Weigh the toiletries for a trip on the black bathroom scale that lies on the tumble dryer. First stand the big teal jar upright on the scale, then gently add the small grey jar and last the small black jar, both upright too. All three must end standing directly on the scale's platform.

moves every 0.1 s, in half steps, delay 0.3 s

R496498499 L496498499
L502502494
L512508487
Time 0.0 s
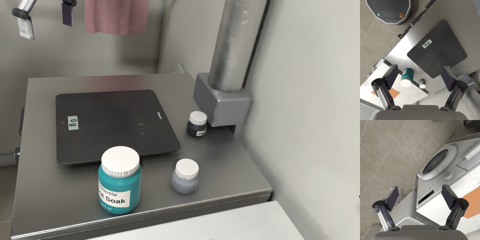C535 R434593224500600500543500590096e375493252 L442559403500600500544500590096e397467456

L527518470
L544528452
L559538435
L568544427
R498500499 L570546426
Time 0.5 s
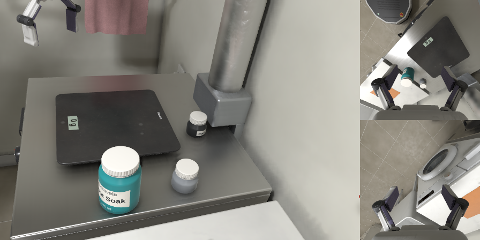C535 R434593224500600500543500590096e375493252 L447563398499600501544500590096e403462443

L570548428
L569548430497500497500
L569550430
L567550429
L565550431
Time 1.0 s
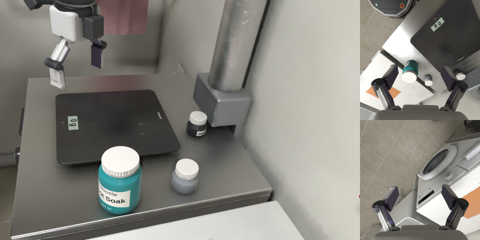C535 R434593224500600500543500590096e375493252 L465574380499600501544499590096e418463409

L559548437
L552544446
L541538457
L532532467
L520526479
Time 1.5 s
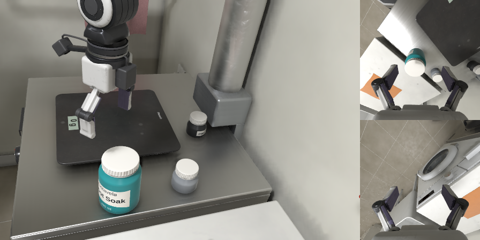C535 R434593224500600500543500590096e375493252 L481587364499600501544500590096e428477387

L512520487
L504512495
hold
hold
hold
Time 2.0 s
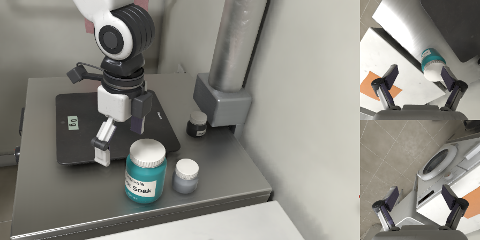C535 R434593224500600500543500590096e375492252 L486593359500600500544500590096e432485382

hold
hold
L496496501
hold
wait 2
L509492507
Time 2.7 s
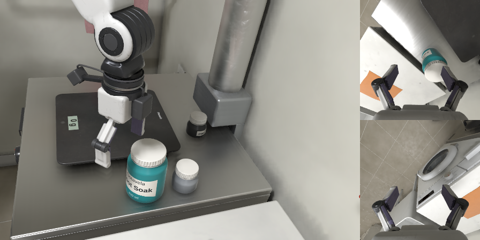C535 R434593224500600500543500590096e375493252 L486593359500600500544500590096e432485382

L521488514
L536482527
L547482534
L549490534
L540500528
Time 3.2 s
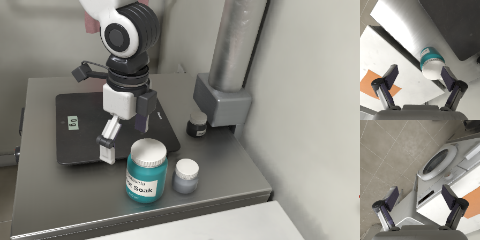C535 R434593224500600500543500590096e375493252 L490591362500600500544500590096e433486384

L522510517
L511512507
hold
hold
hold
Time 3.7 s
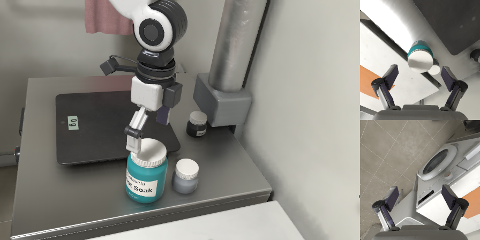C535 R434593224500600500543500590096e375492252 L498592367499600500544501590096e436492388

hold
hold
L498510499
L498524499
L498546499
L498558499
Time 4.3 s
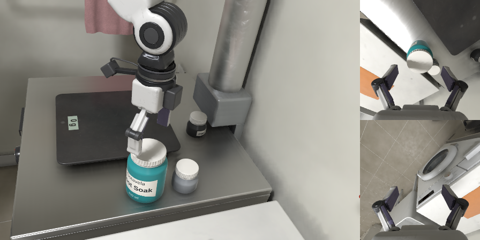C535 R434593224500600500543500590096e375492252 L498592367500600500544500590096e437492387

L496558499
L498548499
L496532501
L496520501
hold
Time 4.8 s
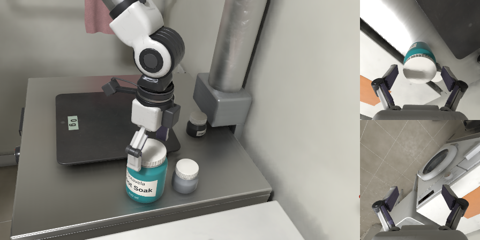C535 R434593224500600500543500590096e375492252 L499605367499600500544500590096e439501385

hold
hold
L498498499500500500472
hold
hold
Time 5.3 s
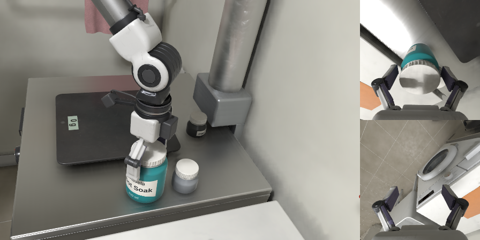C535 R434593224500600500543500590096e375492252 L499609367500600500544500590096e440503385

hold
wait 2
L498486501
L496468501
L498446499
L496434499
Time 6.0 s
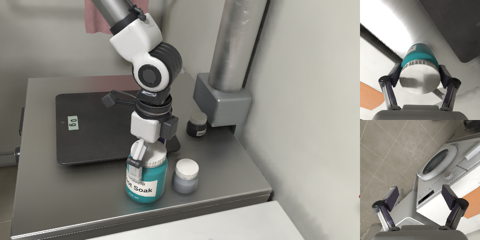C535 R434593224500600500543500590096e375493252 L499608367500600500544500590083e440503385

L496440499
L496464501
hold
L498496499
hold
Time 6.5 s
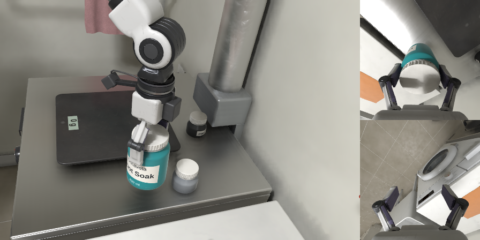C535 R434593224500600500543500590096e375492252 L499597367500600500544500590083e438495387

hold
hold
L494494500
L494494500
hold
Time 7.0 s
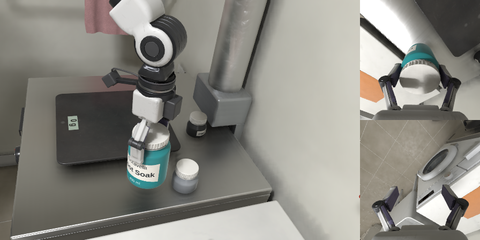C535 R434593224500600500543500590096e375492252 L499597367500600500544500590083e438495387

L496494499
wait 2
L495478503
L493464511
L487456540
L479464575
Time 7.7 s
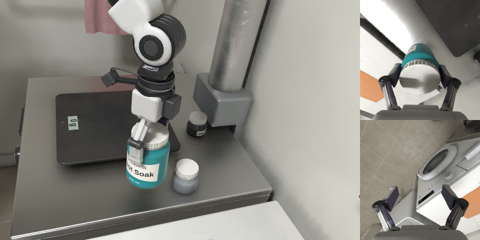C535 R434593224500600500543500590096e375492252 L498597367500600500544500590083e437494387

L473476605
L472490617
L470500623
L471504621
L469506618
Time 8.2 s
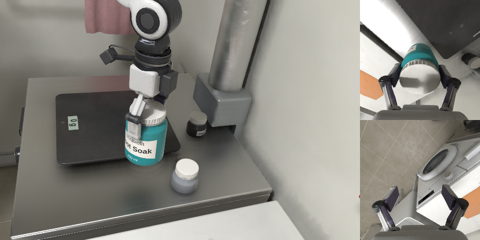C535 R434593224500600500543500590096e375492252 L495590382500600499544501590083e434485404

L467506620
L466508621
L469512620
L471516614
L473518607
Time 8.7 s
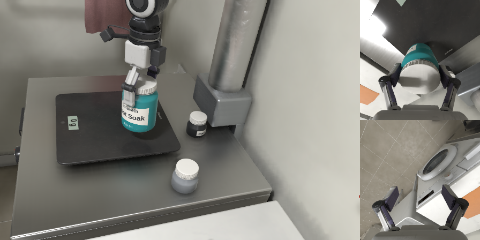C535 R434593224500600500543500590096e375493252 L488592411500600499544501590083e429487434

L476522587
L482526566
L488526536
L491522516
L495514503
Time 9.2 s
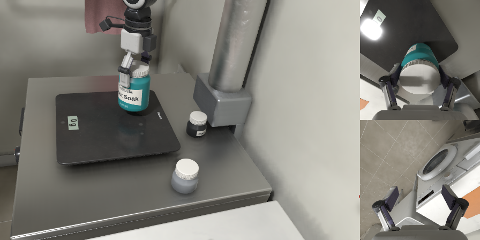C535 R434593224500600500543500590096e375493252 L482598436500600499544501590083e421496456

L496508501
hold
hold
L496494499
L496494499
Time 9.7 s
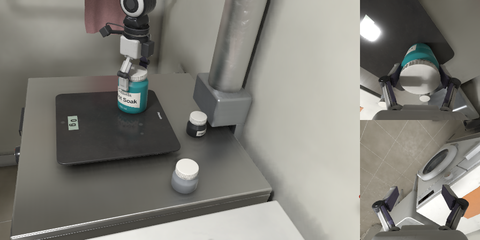C535 R434593224500600500543500590096e375493252 L482603439500600500544500590083e422498456

hold
hold
L496496499500500500514
hold
hold
